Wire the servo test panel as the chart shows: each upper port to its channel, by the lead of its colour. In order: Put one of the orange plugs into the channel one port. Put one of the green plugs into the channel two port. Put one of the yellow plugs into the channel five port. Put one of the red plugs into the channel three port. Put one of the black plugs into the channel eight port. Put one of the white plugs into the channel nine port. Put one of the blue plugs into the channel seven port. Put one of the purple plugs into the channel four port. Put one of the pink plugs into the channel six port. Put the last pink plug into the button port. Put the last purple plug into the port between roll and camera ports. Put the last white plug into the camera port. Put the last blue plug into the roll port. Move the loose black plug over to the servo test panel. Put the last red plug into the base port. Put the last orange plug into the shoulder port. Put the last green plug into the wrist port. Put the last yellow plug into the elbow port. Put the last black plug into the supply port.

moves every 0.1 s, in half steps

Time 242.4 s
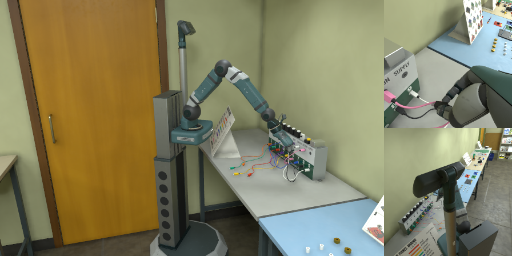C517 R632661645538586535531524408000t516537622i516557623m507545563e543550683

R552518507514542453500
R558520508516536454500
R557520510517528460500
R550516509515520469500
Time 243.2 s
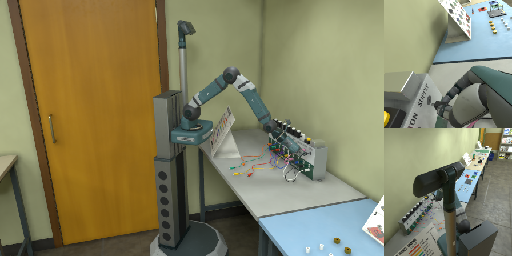C517 R651665648574560531516529406000t516537622i516557623m507545563e555560682

R500498500500500500500
hold
R500500500
R500500500500500498500
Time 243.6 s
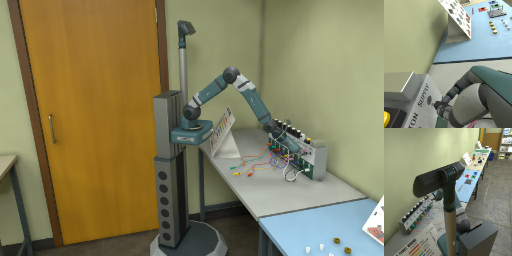C517 R651665648574560531516529406000t516537622i516557623m507545563e555559682

R504500499501502494500
R508500501501502492500
R511500502501502494500
R511500502
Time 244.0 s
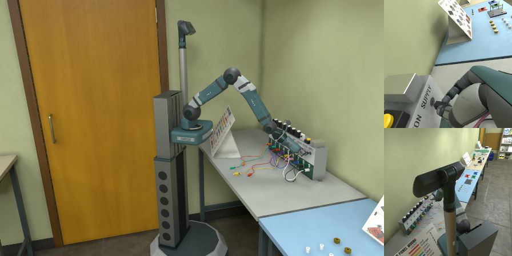C517 R653665648577556530516529406000t516537622i516557623m507545563e556561682

R510500500502500500500
R514502502
R519502503
R521502504502500500500
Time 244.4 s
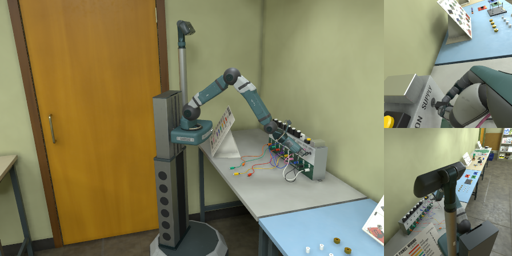C517 R654665648577556531516530406000t514538622i516557623m507545563e556561682

R523502506t506531484
R526502508502498500500
R528502509
R520504511502498502500t509532484i507467482
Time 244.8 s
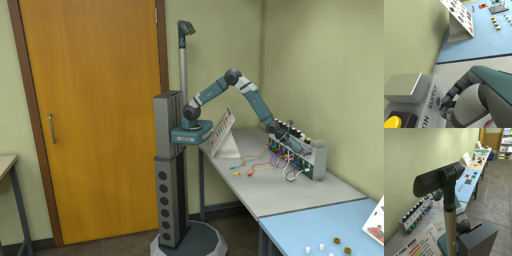C517 R656665649577556532516532406000t507539621i516556623m507545563e557562683

R512500508
R511500506502500500500
R511502504t515531485i506469482
R508502497
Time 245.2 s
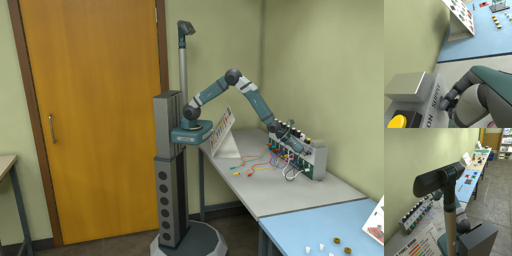C517 R658665650576556532516533407000t506554615i521532612m507545563e558562683

R507502493498500498500t520527488i504482489
R503502493t509510496i500500502
R502500498t509512494i501497499m500499500
R502498502t505483510i495521513m500497511
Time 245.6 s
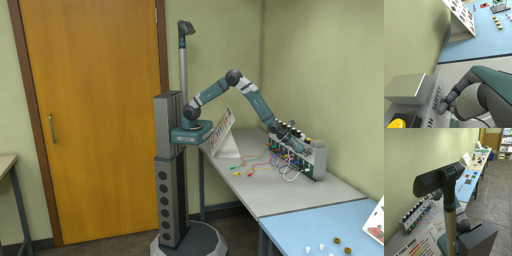C517 R659665649577556532516532407000t511559614i521531613m507546564e558563683

Rt505478510i496520512
Rt504479509
Rt505489504i497515507
Rt505490504
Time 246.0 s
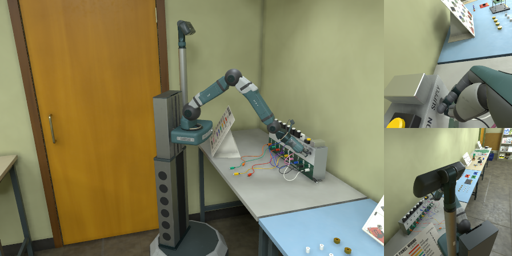C517 R658665649577556532516532407000t509548620i520535618m507543574e558563683

R506502501i498515507
Rt505493504
Rt505495504
R504502499t505499501i500508504
R504502499t506515493i503493497m500500498
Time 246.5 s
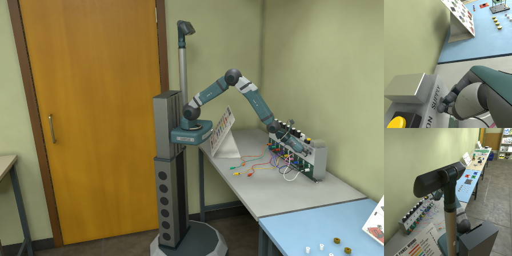C517 R658664649577555532516532407000t508548622i519537620m507543574e558562683

Rt509527484i507480487m500500497
Rt509529482i508477483m500500497
Rt505507498i502497499m500500497
Rt505508497i504498499m500500497
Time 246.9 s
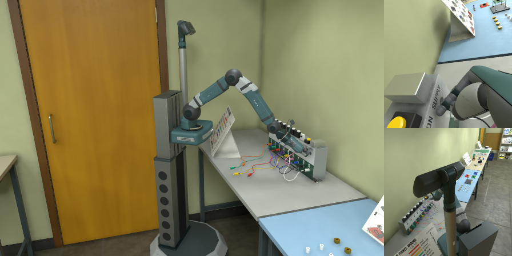C517 R658665649577556532516532407000t508555617i521530616m506545571e558563683

Rt504501500i502508504m500500497
Rt504494503i502514507
Rt504491503i502516507m500500497
Rt503488504i502517508m500500497
